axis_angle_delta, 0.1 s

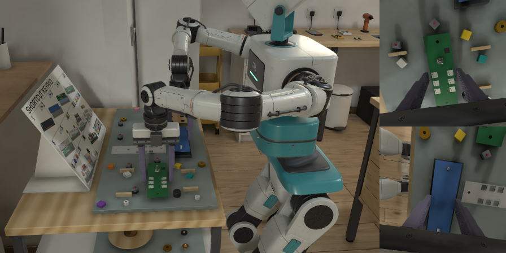R 386 -35 48, 0 0 -100, 100 0 0, 57. L 467 200 36, 0 0 -100, -100 0 0, 68. Base. Camera 460 1183 653, -8 -90 -42, -100 8 1

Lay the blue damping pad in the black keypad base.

right position: 0.2 0.1 0.0; rotation: -0.82 -0.56 0.07 0.2; gripper: 5.1
left position: 0.0 0.0 0.0; rotation: -0.44 0.86 0.25 0.1
base: 0.0 0.0 0.0
